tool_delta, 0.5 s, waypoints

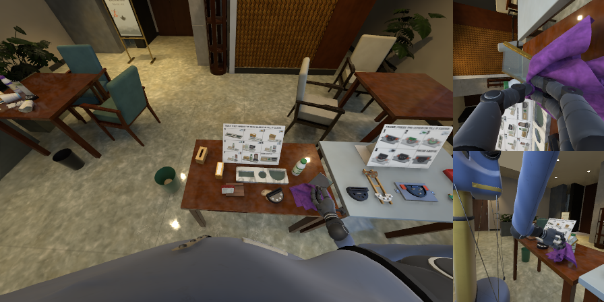R 534 857 356, 14 35 93, -6 94 -35, 0, tips 0 -4 176, 15 14 178, -15 15 176. Base. Camera 1741, 0 80 60, 100 1 0

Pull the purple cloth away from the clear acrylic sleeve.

R502501499519495479500t500521487i500482492m500488495
